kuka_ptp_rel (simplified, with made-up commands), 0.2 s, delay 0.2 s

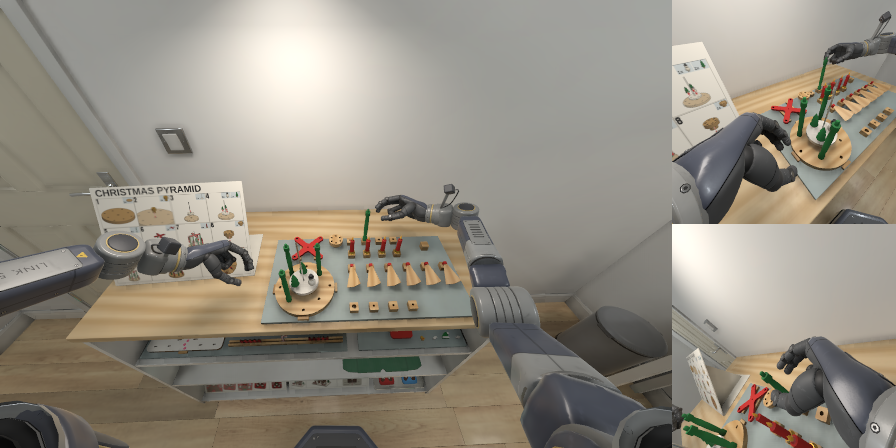R joints 21 62 -21 22 98 -76 -14, 683 -145 154, -20 94 -27, 98 21 1, 32, tips 14 24 124, 24 70 125, 7 70 125, -10 40 66, -21 39 59. L joints 77 104 -116 100 -23 31 152, 452 240 141, -15 -55 -82, -96 27 0, 31, tips 15 -24 124, 24 -70 125, 6 -70 125, -10 -40 66, -21 -39 60. Torso joints 626. Base. Camera 118 1 614, 74 0 -67, 1 -100 0

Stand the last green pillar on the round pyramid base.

R: PTP_REL {A1 -1.06, A2 -1.07, A3 0.47, A4 -0.01, A5 0.20, A6 1.16, A7 -0.80}
L: GRIP(31.0)
